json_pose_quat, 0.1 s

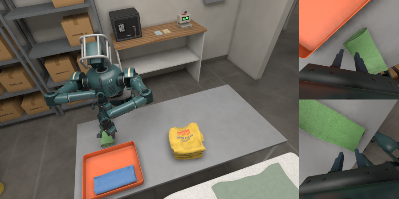R 279 28 874, 8 3 -100, -57 -82 -7, 34. L 478 86 874, -8 -3 -100, -57 -82 7, 34. Base. Camera 1164 435 1818, -73 -6 -68, 0 100 -9
{"right": {"position": [0.279, 0.028, 0.874], "rotation": [0.027, -0.952, 0.302, -0.032], "gripper": 0.034}, "left": {"position": [0.478, 0.086, 0.874], "rotation": [0.026, 0.952, -0.302, -0.033], "gripper": 0.034}, "base": [0.000, 0.000, 0.000]}

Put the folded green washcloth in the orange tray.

{"right": {"position": [0.282, 0.021, 0.873], "rotation": [0.033, -0.929, 0.368, -0.035]}, "left": {"position": [0.481, 0.079, 0.874], "rotation": [0.034, 0.928, -0.368, -0.037]}}
